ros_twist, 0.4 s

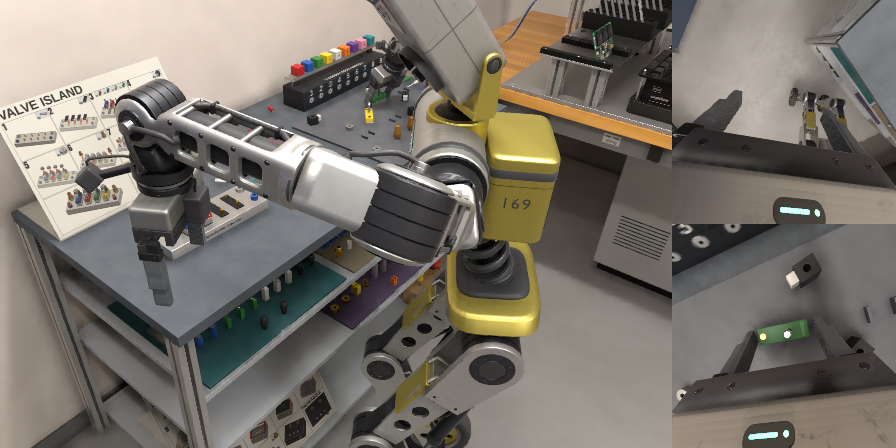R 237 -818 32, 33 -26 -91, -62 -79 0, 78. L 385 383 317, 0 0 -100, 0 -100 0, 110. Base. Camera 103 933 805, 12 -80 -59, -99 -15 1

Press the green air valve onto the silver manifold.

right_twist: {linear: {x: 0.000, y: 0.000, z: 0.000}, angular: {x: 0.00, y: 0.00, z: 0.00}}
right_gripper: {position: 0.058}
left_twist: {linear: {x: 0.000, y: 0.000, z: 0.000}, angular: {x: 0.00, y: 0.00, z: 0.00}}
left_gripper: {position: 0.110}
cmd_vel: {linear: {x: 0.000, y: 0.000}, angular: {z: 0.000}}
